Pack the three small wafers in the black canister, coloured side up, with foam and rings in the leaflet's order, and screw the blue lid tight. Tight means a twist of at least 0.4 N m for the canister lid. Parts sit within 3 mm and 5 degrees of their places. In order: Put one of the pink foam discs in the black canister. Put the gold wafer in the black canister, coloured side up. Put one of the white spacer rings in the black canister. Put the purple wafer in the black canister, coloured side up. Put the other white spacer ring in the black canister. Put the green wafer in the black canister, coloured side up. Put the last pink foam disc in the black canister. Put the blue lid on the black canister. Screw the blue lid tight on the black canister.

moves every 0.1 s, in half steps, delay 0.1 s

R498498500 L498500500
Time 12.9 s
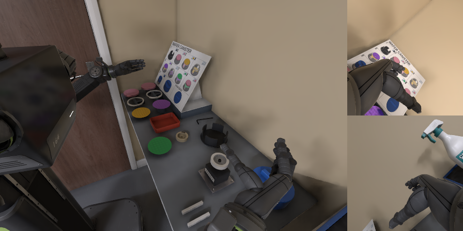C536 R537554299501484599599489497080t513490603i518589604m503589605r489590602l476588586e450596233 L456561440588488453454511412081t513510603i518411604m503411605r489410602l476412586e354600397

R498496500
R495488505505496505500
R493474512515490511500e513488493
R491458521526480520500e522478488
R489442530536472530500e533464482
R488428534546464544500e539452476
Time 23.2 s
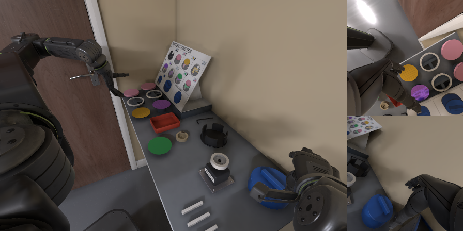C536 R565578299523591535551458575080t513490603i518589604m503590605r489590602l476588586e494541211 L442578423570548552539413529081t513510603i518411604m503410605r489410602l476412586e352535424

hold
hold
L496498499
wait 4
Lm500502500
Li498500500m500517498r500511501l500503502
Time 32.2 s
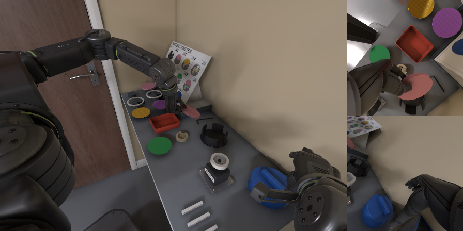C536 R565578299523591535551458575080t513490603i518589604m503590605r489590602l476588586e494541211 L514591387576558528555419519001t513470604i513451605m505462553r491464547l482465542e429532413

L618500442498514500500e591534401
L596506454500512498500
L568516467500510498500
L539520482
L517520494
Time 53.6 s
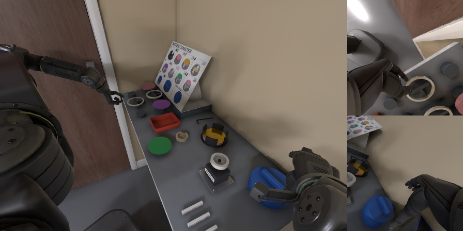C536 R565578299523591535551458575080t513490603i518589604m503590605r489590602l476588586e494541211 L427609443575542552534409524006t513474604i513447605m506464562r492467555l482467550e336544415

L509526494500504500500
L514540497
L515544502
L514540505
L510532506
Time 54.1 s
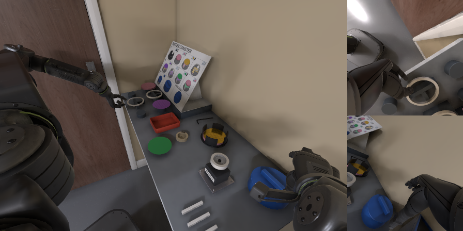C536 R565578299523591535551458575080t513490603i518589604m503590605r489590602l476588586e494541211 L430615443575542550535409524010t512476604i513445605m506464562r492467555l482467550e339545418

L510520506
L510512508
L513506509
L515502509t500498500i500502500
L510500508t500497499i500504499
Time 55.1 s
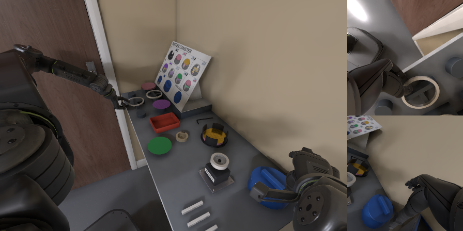C536 R565578299523591535551458575080t513490603i518589604m503590605r489590602l476588586e494541211 L433619445575542550535409524004t513473604i513450605m506464562r492467555l482467550e345546421

Lt500495500i501504500
L498498500i501505500
Li500503500
Lt500497498i500505498
L500492498t501492497i501509496m500500498r499499498l500500498
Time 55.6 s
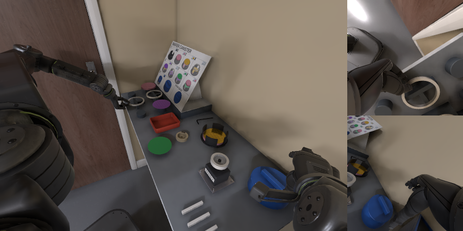C536 R565578299523591535551458575080t513490603i518589604m503590605r489590602l476588586e494541211 L433619445575542550535409523000t513470605i513453606m506464562r492467555l482467550e345546421

L500482498t501490496i502509496m500500497r500500497
L498462499500502500500t501491497
L498440499500504500500i501507498m500500497r500500498l501500498
L498416499t501493498r500500498
L501394498500506500500m500500497r500500498l501500498
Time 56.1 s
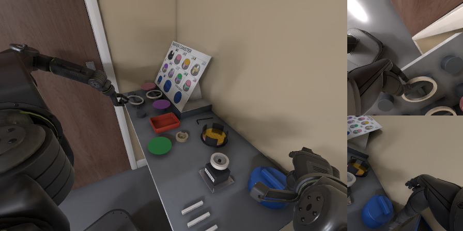C536 R565578299523591535551458575080t513490603i518589604m503590605r489590602l476588586e494541211 L433612445576542550535409523000t513469604i514455605m506463559r492466552l483467547e343545420

L510394491500508502500r500500498l500500498
L523408478500508502500i501506498m500500497r500499498
Re502500500 L546434460500508502500e531480519
Re502500500 L570462440500508500500e562480534
L589482425500508500500e589480544
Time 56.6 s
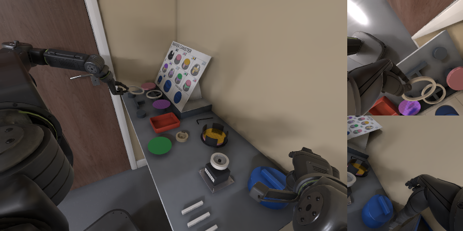C536 R565578299523591535551458575080t513490603i518589604m503590605r489590602l476588586e494541211 L438594441578543546538410521000t513470604i514455605m506463555r492466549l482467545e341542419

L600494414500510500500e613484549
L605498408498510500500m500499499r499499499l500499499e628482545
L606498404498510500500e637482538
L606500404498510500500e641486529
L608498404500510500500e650492517
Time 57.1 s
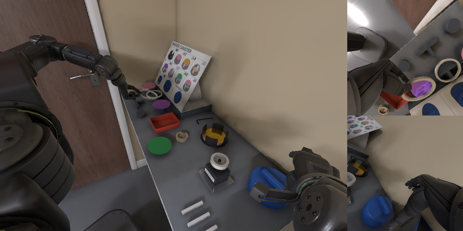C536 R565578299523591535551458575080t513490603i518589604m503590605r489590602l476588586e494541211 L459593424580544541539410520000t513469604i514455605m506462554r491465548l482466544e363538428

Re502502500 L609498405500510500500
L609498407500510500500
L612498411498510500500
L612500413498510500500
L616498418498510500500
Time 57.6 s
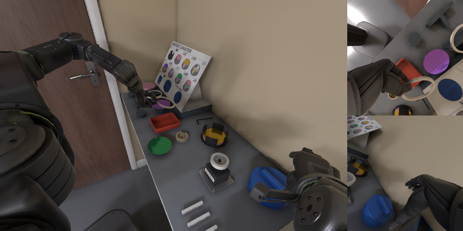C536 R565578299523591535551458575080t513490603i518589604m503590605r489590602l476588586e494541211 L482593405582545536542411517000t513469604i514455605m506462554r491465548l482466544e394536429

L619498422498510500500
L622498427498510500500
L623498431500510500500
L624498433500510500500
L624498435500510500500
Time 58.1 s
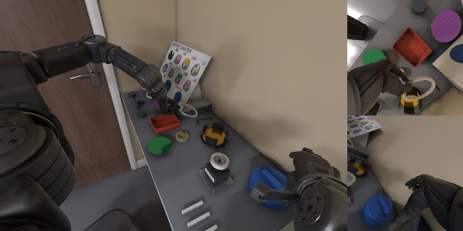C536 R565578299523591535551458575080t513490603i518589604m503590605r489590602l476588586e494541211 L507593389583546530544411515000t513469604i514455605m506462554r491465548l482466544e421537420

L623498437
L615500441500508498500
L597506450500508498500
L571514462e552534436
L544518479500504498500e533536457
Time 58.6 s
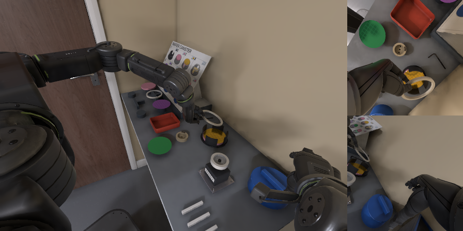C536 R565578299523591535551458575080t513490603i518589604m503590605r489590602l476588586e494541211 L531594376585547525545412513000t513469604i514455605m506462554r491465548l482466544e441541403

L520520491
L506518501
L500516502e501522496
L499512502e503520495
Le500514498
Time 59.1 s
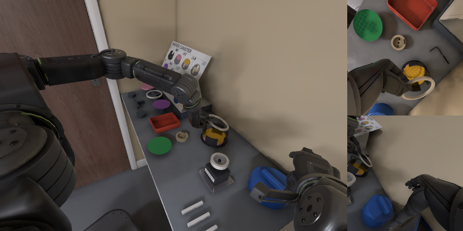C536 R565578299523591535551458575080t513490603i518589604m503590605r489590602l476588586e494542211 L536598375585547524545412512000t513469604i514455605m506462554r491465548l482466544e445546397

hold
hold
hold
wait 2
L496498501
L494498501t502493498l500499500
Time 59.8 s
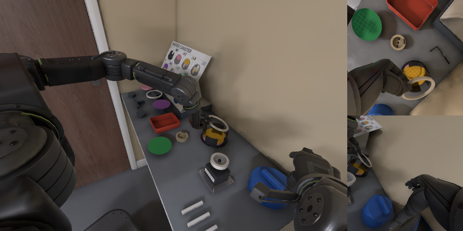C536 R565578299523591535551458575080t513490603i518589604m503590605r489590602l476588586e494542211 L536599375585547524545412512000t513469604i514455605m506462554r491465548l482466544e445548397

hold
hold
hold
hold
L496510501
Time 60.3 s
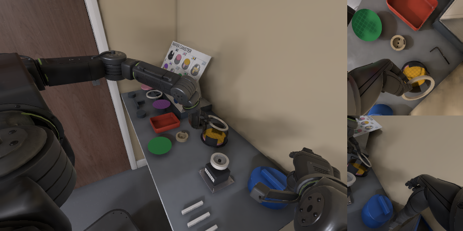C536 R565578299523591535551458575080t513490603i518589604m503590605r489590602l476588586e494542211 L535599375585547524545412512000t513469604i514455605m506462554r491465548l482465544e444547398

L497522503499500502500
L497532503
L498536500e498534492
L498538499e500544490
L498540499
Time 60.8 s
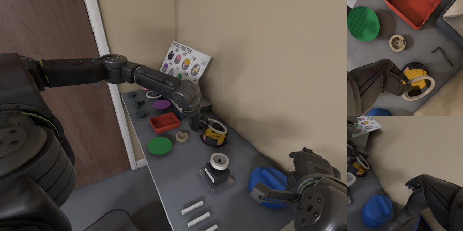C536 R565578299523591535551458575080t513490603i518589604m503590605r489590602l476588586e494542211 L535604375585548524546412513000t513469604i514455605m506462554r491465548l482465544e444550397

L496540501
L496540501
L496538499
L494538499e494530493
L494534499e494536491
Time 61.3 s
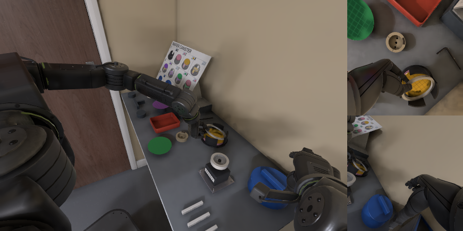C536 R565578299523591535551458575080t513490603i518589604m503590605r489590602l476588586e494542211 L535612375585548524546412513000t513469604i514455605m506462554r491465548l482465544e444557396

L494528499t501495498i501505498e494536491
Lt500498499i500502499
L496504499t500501500i500500499
Lt500502500i500499500
Lt500502500i500499500
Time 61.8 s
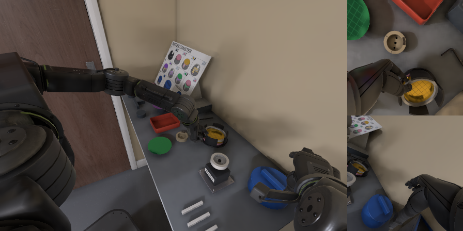C536 R565578299523591535551458575080t513490603i518589604m503590605r489590602l476588586e494541211 L535617375585548524546412513000t513470604i514453605m506462554r491465548l482465544e443563395

Lt500503500i500498500
Lt500503500i499497500
Lt500502500
Lt501499500i500499500
Lt500499500
Lt500499500
L494498499
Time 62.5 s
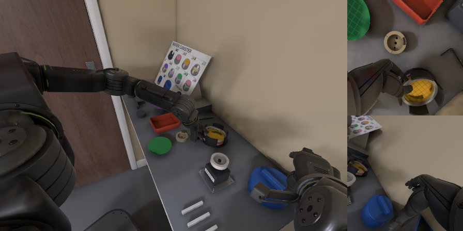C536 R565578299523591535551458575080t513490603i518589604m503590605r489590602l476588586e494541211 L535616375585548524546412513004t513473604i513450605m506462554r491465548l482465544e443563395

L489496498
L487498497
L484500496
L478494495i500499500
L469480493i500498500m500500502r500500502l500500501
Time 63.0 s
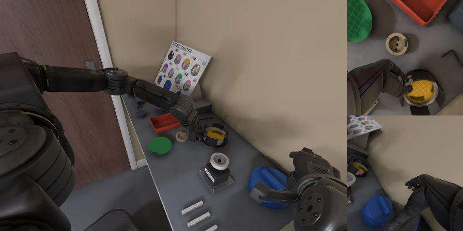C536 R565578299523591535551458575080t513490603i518589604m503590605r489590602l476588586e494541211 L533616374585548524546412513004t513473604i513450605m506462554r491465548l482465544e442563396

L468456494t499501500i499497500m500501503l500502502
L469432493500498498500r500501505l500501502e493454529
L469420499500496498500m500502504l501502503e497428530
L464420511r500501504e490416535
L448438531500496500500t500501500m500501503r500500502l501501502e474428545
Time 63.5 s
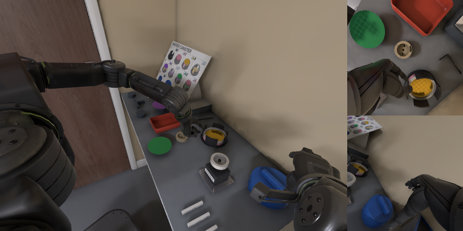C536 R565578299523591535551458575080t513490603i518589604m503590605r489590602l476588586e494542211 L527606373585547525545412513005t513473604i513448605m506464558r491466553l482467547e440557401

L433458554500494500500r500500502e449454560
L417478574m500500502l500500501e432460568
L406488587500494502500e419460571
L402494594500494502500m500499501e408464570
L400498595500494500500l500499501
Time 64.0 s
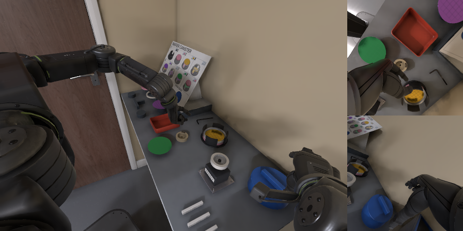C536 R565578299523591535551458575080t513490603i518589604m503590605r489590602l476588586e494542211 L513599386584547528544412515006t512474604i513447605m506465561r491466555l482468549e429545414

L398500597500494500500m499499501
L398500597500494500500
L398500597500494500500
L398498597500492500500
L398500597
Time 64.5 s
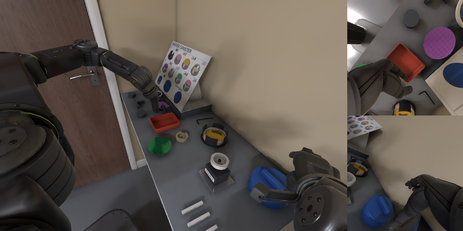C536 R565578299523591535551458575080t513490603i518589604m503590605r489590602l476588586e494542211 L493599405583546531543411516006t512474604i513447605m505464562r491466556l482467550e407542426

L398500595500494502500
L401502592500494502500
L408504586500494500500
L423510572
L441520554500496500500
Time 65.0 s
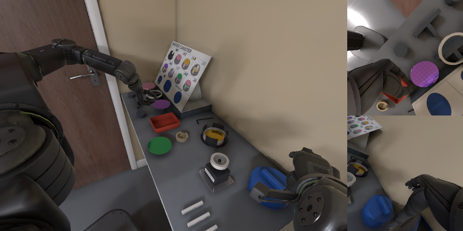C536 R565578299523591535551458575080t513490603i518589604m503590605r489590602l476588586e494542211 L473600424582546534543411518006t512474604i513447605m505464562r491466556l482467550e382542431

L463524534
L481524517
L491516506
L496510501
hold
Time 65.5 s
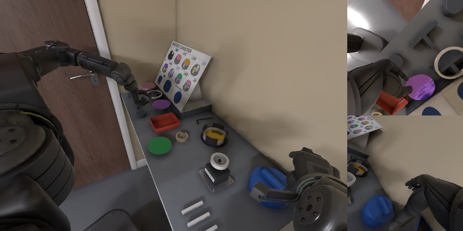C536 R565578299523591535551458575080t513490603i518589604m503590605r489590602l476588586e494542211 L468604430581547535543412519006t512474604i513447605m505464562r491466556l482467550e374544430

hold
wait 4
L500500498
hold
hold
hold
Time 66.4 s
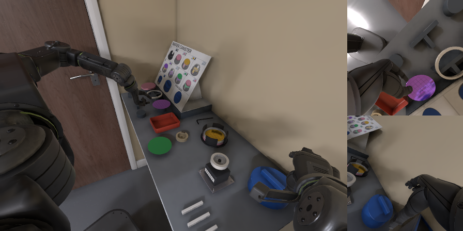C536 R565578299523591535551458575080t513490603i518589604m503590605r489590602l476588586e494542211 L468604430581547535543412519006t512474604i513447605m505464562r491466556l482467550e374544430

L501510498
L503524497500498500500
L503538497
L502544500
L502540501
L507530502
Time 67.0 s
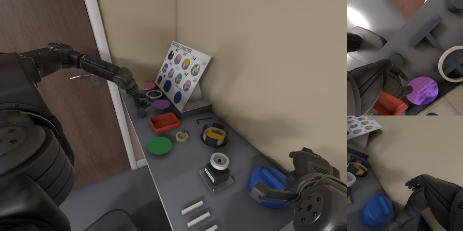C536 R565578299523591535551458575080t513490603i518589604m503590605r489590602l476588586e494542211 L469609430581547536543412519006t512474604i513447605m505464562r491466556l482467550e376546430

L514520507
L523512511
L525506510
L521502509t500499500i500502500
L512500507i500503499
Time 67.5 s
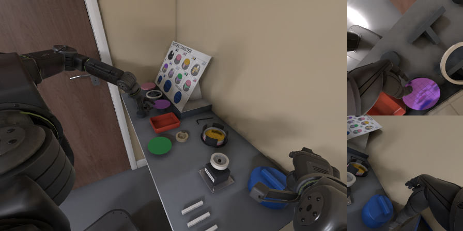C536 R565578299523591535551458575080t513490603i518589604m503590605r489590602l476588586e494542211 L472614431581547536543412519006t512474604i513447605m505464562r491466556l482467550e380549430

L505498503t501494499i501507498m500500498r500500498l500500498
L500496502t500497500i500504500m500499500r501500500l501500500
Lt500498501i500501501m500500501r500500501
L498496500t500499501i500501501r500500501l500500501
Lt500497500i501504500
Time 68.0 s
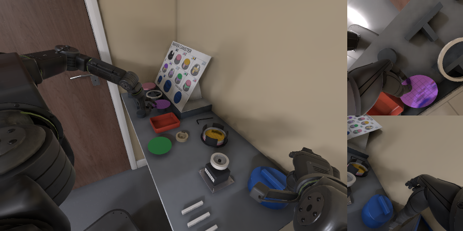C536 R565578299523591535551458575080t513490603i518589604m503590605r489590602l476588586e494542211 L474614432581547536543412519000t513471604i513452605m505463562r492466555l482467550e381549430

Lt500495500
Li501505500
Lt500496500i500503500
Lt500497498i500504498m500500499
L498494499t501492496i501508496m500500498r500500498l501500498
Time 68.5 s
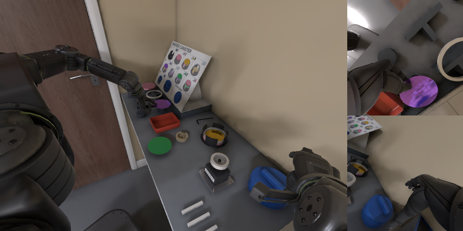C536 R565578299523591535551458575080t513490603i518589604m503590605r489590602l476588586e494542211 L474614432581547536543412519000t513468605i514455606m505464563r492466556l482467550e381549430

L498484499t501490496i502509496m500500497
L496470499t501491497i501507497r500500497l501500498
L493454498500502500500t501493498i501506498m500500497l500500498
L490436494r500500498l500500498
L489420488500504500500t501494498m500500497r500500498l500500498
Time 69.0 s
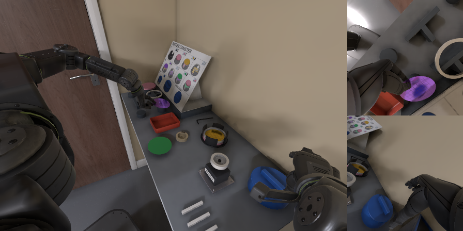C536 R565578299523591535551458575080t513490603i518589604m503590605r489590602l476588586e494542211 L474610432581547536543412519000t513466604i514457605m505464559r492466553l483467547e380547430

L494418475500504500500r500500498l500500498
L506430455500504500500m500500497r500500498
L523452433500504500500i501505498r500500498l500499498
L541474408500506500500e564488501
L556488392500506500500m500499499r500499499e590492497
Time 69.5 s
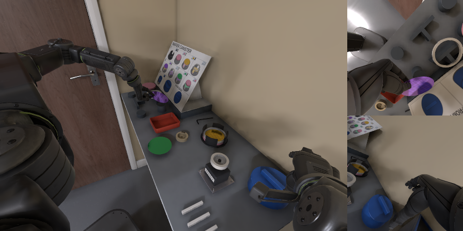C536 R565578299523591535551458575080t513490603i518589604m503590605r489590602l476588586e494542211 L474596425582547534543412518000t513466604i515457605m505464555r492466550l482467545e380542431

L567496385500506500500e609496490
L577498386500506500500e623500480
L587500394500506500500e629502471
L598498404500506500500t501495498i500505498r499499499l500499500
L609498414500506498500
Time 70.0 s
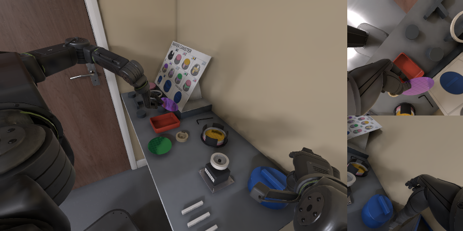C536 R565578299523591535551458575080t513490603i518589604m503590605r489590602l476588586e494541211 L488595404583547531544412516000t513466604i515457605m505463554r492465549l482466544e401541428

L615498424500506498500
L619498432500506498500
L622498435500508500500
L623498437
L619500440500506498500
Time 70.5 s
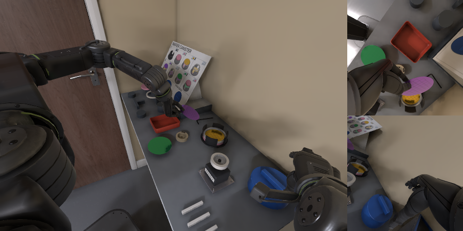C536 R565578299523591535551458575080t513490603i518589604m503590605r489590602l476588586e494542211 L512595388584547527545412514000t513466604i514457605m505463554r491465548l482465544e426542416

L614502443500506498500
L596506454
L570514466500504498500
L542518479
L518520491e515528476
